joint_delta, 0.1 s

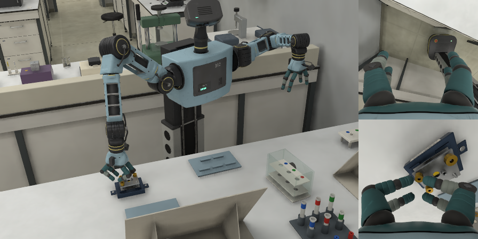R joints 2 139 -67 123 -52 19 122, 210 -554 51, 8 -11 -99, 82 58 0, 14, tips 19 -15 109, 19 15 109, -19 15 109, -19 -15 109. L joints 97 110 -77 134 -78 106 -64, 279 402 211, 0 0 -100, 0 -100 0, 112, tips 19 66 131, 19 -66 131, -19 -66 131, -19 66 131. Torso joints 756. Base. Camera 1361 -1052 988, -72 50 -48, 59 81 -4

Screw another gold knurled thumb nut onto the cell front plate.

R672454434493403582136500t500500500i500500500m500500500r500500499 B500500500
